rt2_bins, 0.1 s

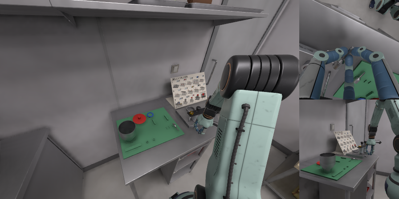R 248 -348 70, 2 0 -100, 19 98 1, 8, tips 0 -12 147, 10 8 147, -11 6 147. Base. Camera 48 167 665, 70 -39 -60, -49 -87 0

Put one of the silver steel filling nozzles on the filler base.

0 125 115 127 128 128 128 255 128 128 128 128 128 128 128 128 128 128 128 128
